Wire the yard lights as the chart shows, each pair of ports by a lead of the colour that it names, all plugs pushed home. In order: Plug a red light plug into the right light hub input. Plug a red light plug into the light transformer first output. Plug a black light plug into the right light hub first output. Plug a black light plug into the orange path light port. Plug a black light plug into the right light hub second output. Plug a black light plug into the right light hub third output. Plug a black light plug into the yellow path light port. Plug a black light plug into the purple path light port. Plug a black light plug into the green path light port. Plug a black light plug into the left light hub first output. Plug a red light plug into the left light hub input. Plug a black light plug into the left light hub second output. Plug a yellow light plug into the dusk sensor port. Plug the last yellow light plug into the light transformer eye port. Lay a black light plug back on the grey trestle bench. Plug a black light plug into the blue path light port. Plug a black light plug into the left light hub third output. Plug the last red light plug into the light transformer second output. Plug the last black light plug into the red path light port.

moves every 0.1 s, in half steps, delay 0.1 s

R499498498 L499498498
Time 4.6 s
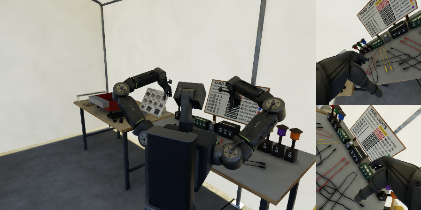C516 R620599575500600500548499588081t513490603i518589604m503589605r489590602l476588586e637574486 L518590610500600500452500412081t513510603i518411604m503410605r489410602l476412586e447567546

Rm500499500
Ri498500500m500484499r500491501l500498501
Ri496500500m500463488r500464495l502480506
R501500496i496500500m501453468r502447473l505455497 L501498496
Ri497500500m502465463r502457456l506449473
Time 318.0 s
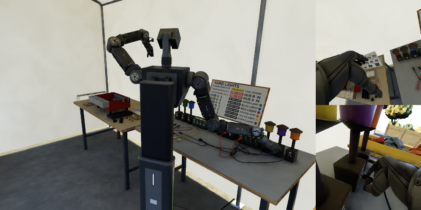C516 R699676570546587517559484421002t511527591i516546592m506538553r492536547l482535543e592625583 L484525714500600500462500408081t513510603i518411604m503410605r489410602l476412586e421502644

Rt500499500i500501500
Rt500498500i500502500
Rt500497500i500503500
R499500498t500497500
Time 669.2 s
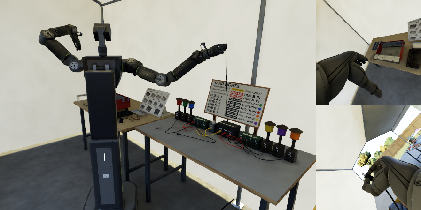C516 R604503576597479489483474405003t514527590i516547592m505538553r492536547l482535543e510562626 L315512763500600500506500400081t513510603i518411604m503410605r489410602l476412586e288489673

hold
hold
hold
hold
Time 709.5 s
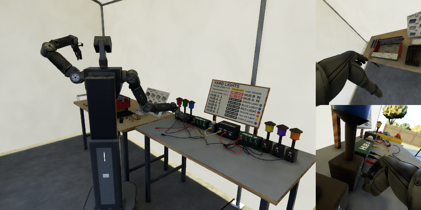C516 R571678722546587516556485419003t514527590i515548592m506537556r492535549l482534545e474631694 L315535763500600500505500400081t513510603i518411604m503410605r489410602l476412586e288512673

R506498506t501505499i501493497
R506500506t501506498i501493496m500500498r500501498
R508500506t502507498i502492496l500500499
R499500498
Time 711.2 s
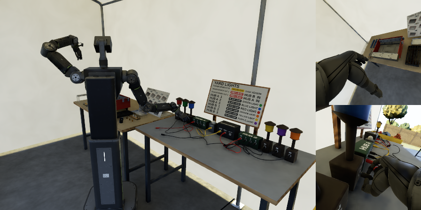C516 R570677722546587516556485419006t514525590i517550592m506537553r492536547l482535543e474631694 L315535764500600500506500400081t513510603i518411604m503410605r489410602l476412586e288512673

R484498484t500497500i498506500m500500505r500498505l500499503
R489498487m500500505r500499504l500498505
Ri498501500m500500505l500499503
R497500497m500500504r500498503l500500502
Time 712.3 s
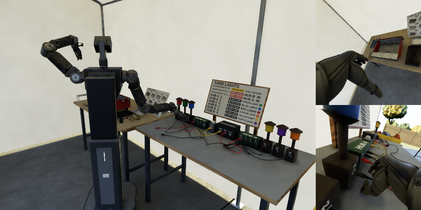C516 R568677720546587516556485419013t514521591i514557592m506537562r492534555l482533550e470633692 L315535764500600500506500400081t513510603i518411604m503410605r489410602l476412586e288512673

R499498498t501505500i501495500
R498498501
Ri501494500
Rt500502500i500494500
Ri501495500
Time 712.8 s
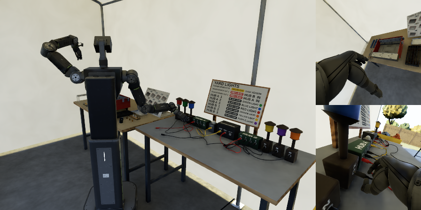C516 R567677720546587516556485419006t515525591i515552592m506537562r492534555l483533550e470633692 L315535764500600500506500400081t513510603i518411604m503410605r489410602l476412586e288512673

Rt500502500i501494500
Rt500503500i501494500
Rt500504500i500495499
Rt500504500i500500499
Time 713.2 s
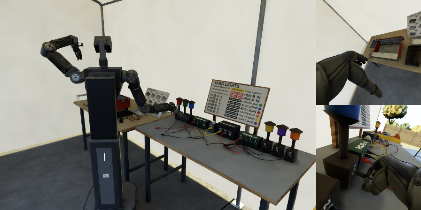C516 R567677720546587516556485419001t515528591i516546592m506537562r492534555l483533550e470633692 L315535764500600500506500400081t513510603i518411604m503410605r489410602l476412586e288512673

Rt500501499i500497498
Rt500503498i501495497m500500499r500500498l500500498
Rm500500497
R502498499t501504498i501494497r500500497l500500498
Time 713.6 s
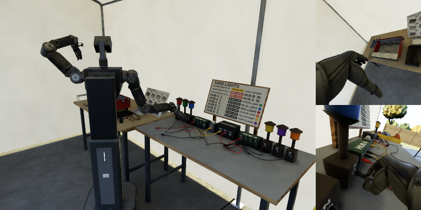C516 R567677720546587516556485419000t514529591i516544592m506537562r492534555l482533550e470633692 L315535764500600500506500400081t513510603i518411604m503410605r489410602l476412586e288512673

R503498501m500500497l500500498
R504498505m500500497r500500498l500500498
R506498506t501505498r500500498l500500498
R508498506t501506497i501493496m500500497r500500498l500500498
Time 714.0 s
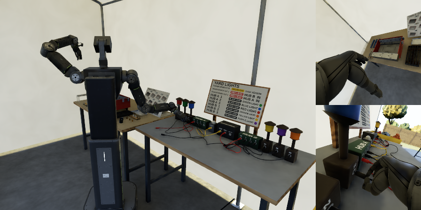C516 R567677720546587516556485419000t514529591i516544592m506537557r492534552l482533547e470633692 L314535763500600500505500400081t513510603i518411604m503410605r489410602l476412586e288512673

R511500507t501507496r500500498
R511502509t502508496i502492495m500500498r500500498l500501498
R512502511t502509495i502491494m500500498
R514500512i502490494r500501498l500501498
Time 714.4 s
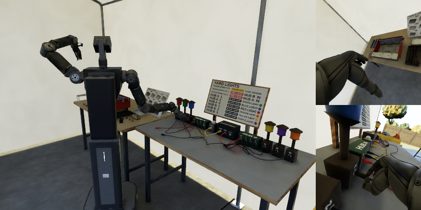C516 R568677721546587516556485419000t514529590i516544592m506537555r492534549l482534545e471633693 L314535763500600500505500400081t513510603i518411604m503410605r489410602l476412586e288512673

R517500514m500501498
R516502512l500501499
R515502514
R517502515r499501499
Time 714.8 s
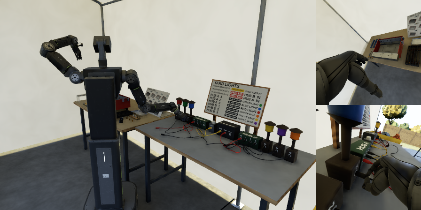C516 R568676721546587516556485419000t514529590i516544592m506538552r492534548l482535543e472632693 L314535763500600500505500400081t513510603i518411604m503410605r489410602l476412586e288512673

R505504503500500500500
hold
hold
hold
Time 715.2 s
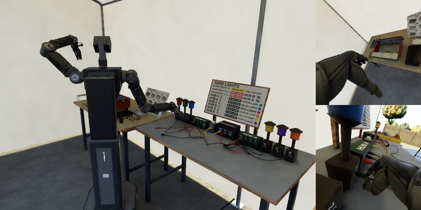C516 R569676721546587516556485419000t514530590i516545592m506538552r491535547l482535543e472632693 L314534763500600500506500400081t513510603i518411604m503410605r489410602l476412586e288511673

hold
hold
R504502505
R501502502
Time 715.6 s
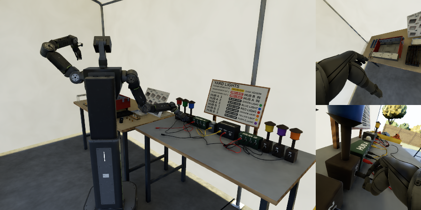C516 R568676721546587516556485419000t514530590i516545592m506538552r491535547l482535543e472632693 L314535763500600500506500400081t513510603i518411604m503410605r489410602l476412586e288512673

R497502499
R495504497
R494504495
hold
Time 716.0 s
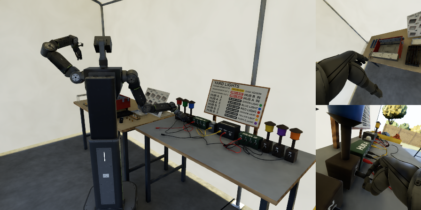C516 R568677721546587516556485419000t515530590i516544592m506538552r491535547l482535543e471633693 L315535764500600500506500400081t513510603i518411604m503410605r489410602l476412586e288512673

hold
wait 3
R499498498
hold
hold
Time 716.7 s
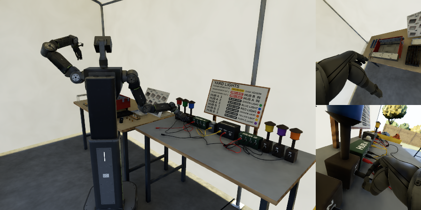C516 R568677721546587516556485419000t516529590i516544592m506538552r491535547l482535543e471633693 L315535764500600500506500400081t513510603i518411604m503410605r489410602l476412586e288512673

hold
Rt500506497i501494496r500501500
Rt500501500i500499500r500501500
Rt500499500i500501500r500499500
Rt500498500i500502500r500499500
Rt500497500i500503500
Rt500496500i500503500
Rt500493501i499510500m500499503r500500501l500499502
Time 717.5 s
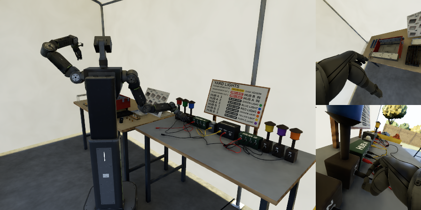C516 R568677721546587516556485419002t516528590i516546592m506538552r492535547l482535543e471633693 L315535764500600500506500400081t513510603i518411604m503410605r489410602l476412586e288512673

Rt499490501i498512499m500498506r500499505
Rt499494500m500498506r500499504l501498505
Rt499499499m499500505l500500503
Rm499501504r500501503l500500503
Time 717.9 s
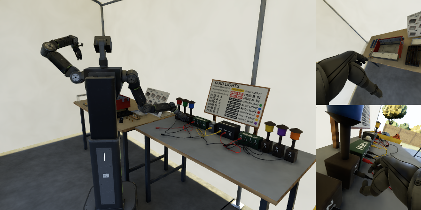C516 R568677721546587516556485419015t515519591i515557592m506536558r492534551l482534546e471633693 L315535764500600500506500400081t513510603i518411604m503410605r489410602l476412586e288512673

hold
R499494496m500500502r500501503
R496482493r500500502l500500501
R493468490r500499502l501499502
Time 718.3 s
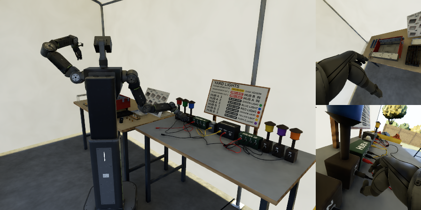C516 R568676721546587516556485419015t514520590i514559591m505537562r492535554l482534548e470633693 L315535764500600500506500400081t513510603i518411604m503410605r489410602l476412586e288512673

R487456485
R485456486
R488470489
hold
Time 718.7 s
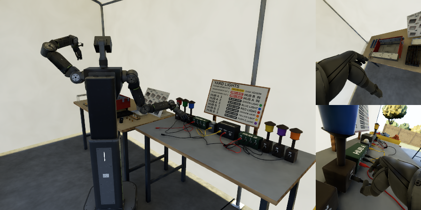C516 R566670719546587516556485419015t514520590i514559591m505537562r492534556l482533550e467634692 L315535764500600500506500400081t513510603i518411604m503410605r489410602l476412586e288512673

hold
hold
hold
hold
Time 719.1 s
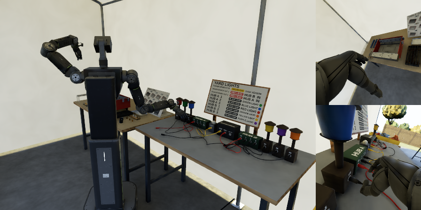C516 R565668718546587516556485419015t514520590i514559591m505537562r492534556l482533550e467634692 L315535764500600500506500400081t513510603i518411604m503410605r489410602l476412586e288512673

R495496491503498501500
R489492485505496503500
R481484472507494502500
R473478462509492503500
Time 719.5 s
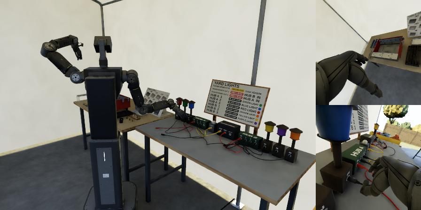C516 R564668717545587518557487419015t514520590i514559591m505537562r492534556l482533550e465635691 L315535764500600500506500400081t513510603i518411604m503410605r489410602l476412586e288512673

R465478450509492503500
R460480439509492503500
R459486431509494503500
R462488426509494503500e463514428
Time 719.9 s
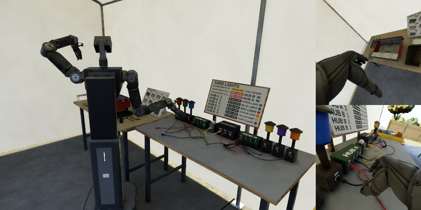C516 R557664707542587526562493422015t514520590i514559591m505537562r492534556l482533550e456639682 L315535764500600500506500400081t513510603i518411604m503410605r489410602l476412586e288512673

R465490421508496504500e476512405
R466492418506496505500e487506385
R468494420506498505500e491498377
R469494422505498503500e493490378
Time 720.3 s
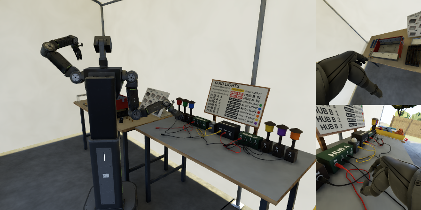C516 R552662695540587530564497423015t514520590i514559591m505537562r492534556l482533550e453640669 L315535764500600500506500400081t513510603i518411604m503410605r489410602l476412586e288512673

R474494431e494484389
R479496440e495480405
R485498452e498480427
R489500464501500502500e498484448
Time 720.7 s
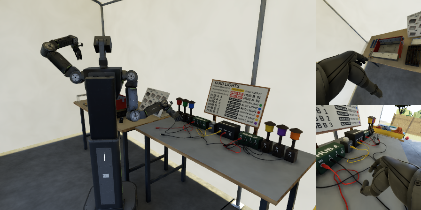C516 R547661683539586532564499423015t514520590i514559591m505537562r492534556l482533550e451637646 L315535763500600500506500400081t513510603i518411604m503410605r489410602l476412586e288511673

hold
R499500490
hold
hold
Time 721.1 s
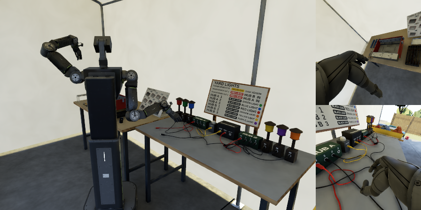C516 R546661680539587532564499423015t514520590i514559591m505537562r492534556l482533550e451636643 L315535763500600500506500400081t513510603i518411604m503410605r489410602l476412586e288512673

hold
hold
hold
R502502499
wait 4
B496497500
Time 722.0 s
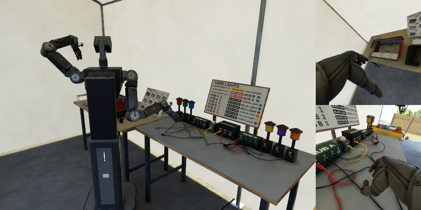C516 R546662680539587532564499423015t514520590i514559591m505537562r492534556l482533550e451636643 L315535763500600500506500400081t513510603i518411604m503410605r489410602l476412586e288512673

B488491501
B479485501
B470479502
B463474502
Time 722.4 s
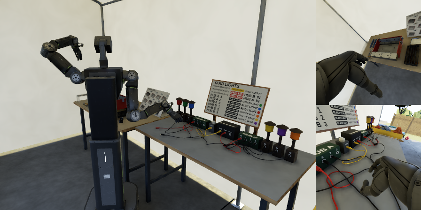C516 R550661675539587532564499423015t514520590i514559591m505537562r492534556l482533550e458636635 L318535758500600500506500400081t513510603i518411604m503410605r489410602l476412586e294512664

B457469502
B452465502
B448462503
B445461503
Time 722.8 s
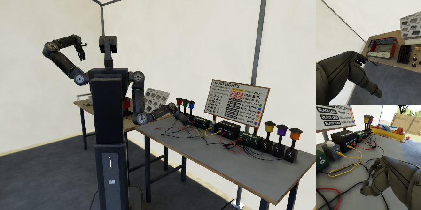C516 R563661660539587532565499424015t514520590i514559591m505537562r492534556l482533550e469636622 L331535741500600500506500400081t513510603i518411604m503410605r489410602l476412586e305512651

B444461503
B445461503
B447462503
B450464502
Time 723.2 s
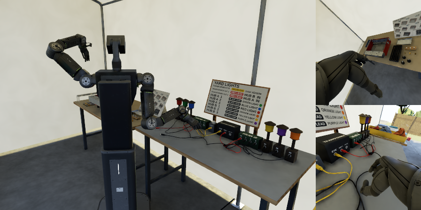C516 R581662639538587532565500424015t514520590i514559591m505537562r492534556l482533550e487636600 L348534718500600500507500400081t513510603i518411604m503410605r489410602l476412586e323512627

B455467502
B461472502
B468477502
B476483501
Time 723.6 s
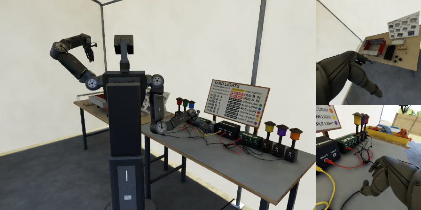C516 R597662621538587533566500425015t514520590i514559591m505537562r492534556l482533550e503636582 L364534698500600500508501400081t513510603i518411604m503410605r489410602l476412586e338512608

B484489501
hold
hold
hold
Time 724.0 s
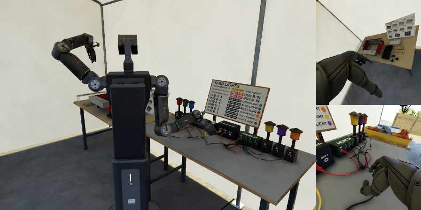C516 R603662614538587533566500425015t514520590i514559591m505537562r492534556l482533550e508636575 L369534691500600501508501400081t513510603i518411604m503410605r489410602l476412586e344512601

hold
hold
hold
hold
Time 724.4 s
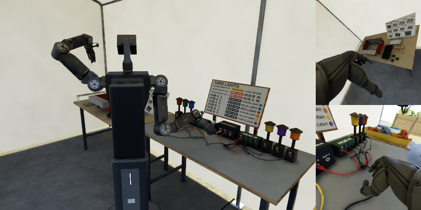C516 R602661616538587533566499425015t514520590i514559591m505537562r492534556l482533550e508636575 L368535693500600500508500400081t513510603i518411604m503410605r489410602l476412586e344512601

hold
hold
R506504492e507496489
R513508481e516492478
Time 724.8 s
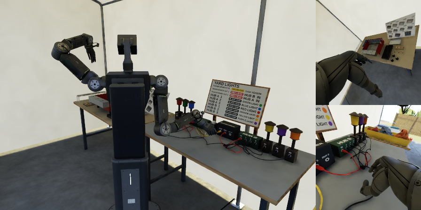C516 R602662615538587533566499425015t514520590i514559591m505537562r492534556l482533550e508636575 L368535692500600500508500400081t513510603i518411604m503410605r489410602l476412586e344512601

R524512469498502501500e527486466
R534516462499502503500e532484469
R546522454499502503500e536484476
R555526447499502503500
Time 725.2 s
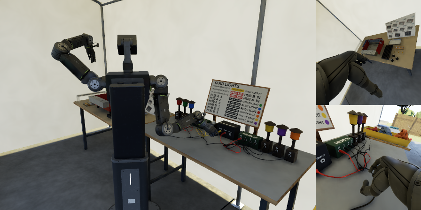C516 R605663611538587532566499425015t514520590i514559591m505537562r492534556l482533550e512634571 L368535692500600500508500400081t513510603i518411604m503410605r489410602l476412586e344512601

R553524448499502503500
R544522453
R530516463498502501500
R521512472498502501500
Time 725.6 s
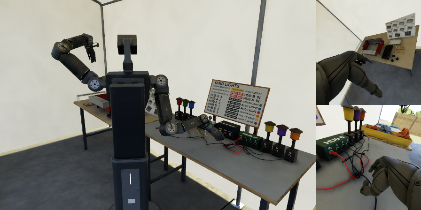C516 R614668603536588531565500424015t514520590i514559591m505537562r492534556l482533550e518632568 L368535692500600500508500400081t513510603i518411604m503410605r489410602l476412586e344512601

R512506484
hold
hold
hold
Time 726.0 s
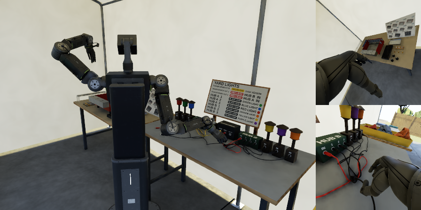C516 R617670599536588530564500423015t514520590i514559591m505537562r492534556l482533550e519631567 L368535692500600500508500400081t513510603i518411604m503410605r489410602l476412586e344511601

hold
R503500501497502503500
R503498503495504506500
R506498505492506509500
R508496506489508512500
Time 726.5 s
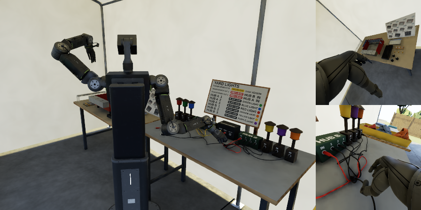C516 R617669599535590527563499422015t514520590i514559591m505537562r492534556l482533550e521631568 L368535692500600500508500400081t513510603i518411604m503410605r489410602l476412586e344511601

R509496510486510517500
R514492512485510519500e542504541
R517492514485512519500e513534620
R512496511485512519500e493544670
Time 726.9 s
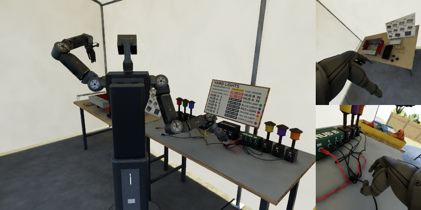C516 R619669601528594519559499419015t514520590i514559591m505537562r492534556l482533550e526632572 L368534692500600500508500400081t513510603i518411604m503410605r489410602l476412586e344511601

R506502511484512524500e493534691
R504504511483512524500e511506675
R507504510483514526500e529486652
R511504509485514526500e538470628
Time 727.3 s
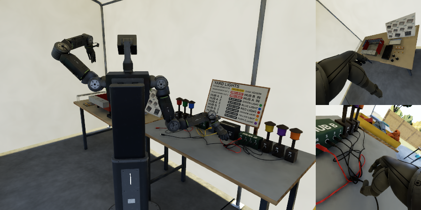C516 R621669603516598509553499415015t514520590i514559591m505537562r492534556l482533550e526637601 L368535692500600500508500400081t513510603i518411604m503410605r489410602l476412586e344512601

R513504507485514526500e546462605
R513504507485512526500e549456587
R511504507485512526500e553454574
R511506509485512526500e555450560
